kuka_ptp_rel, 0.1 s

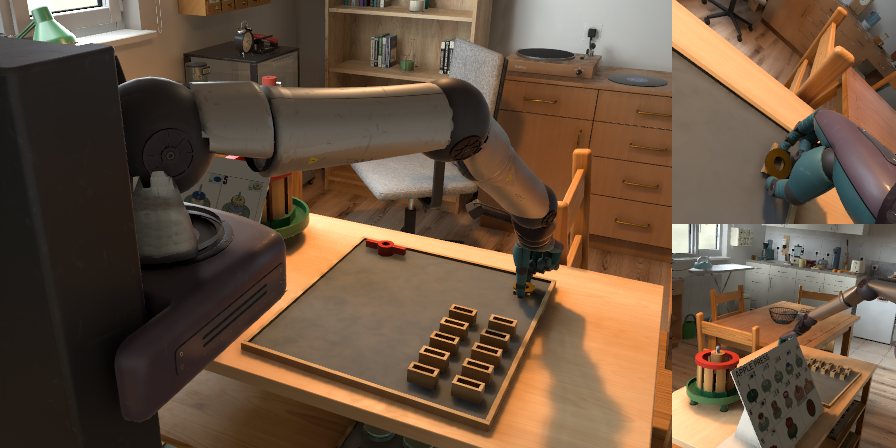R joints 36 94 30 37 -16 20 -32, 737 -269 25, 0 -1 -100, 100 -3 0, 24, tips 15 18 125, 15 69 125, 6 44 72, -10 40 64, -21 40 57. Torso joints 841. Base. Camera -424 -427 651, 82 39 -41, 43 -90 1

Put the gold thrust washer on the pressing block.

PTP_REL {A1 0.33, A2 -1.04, A3 -0.28, A4 1.42, A5 0.03, A6 -0.34, A7 0.35}
GRIP(8.8)
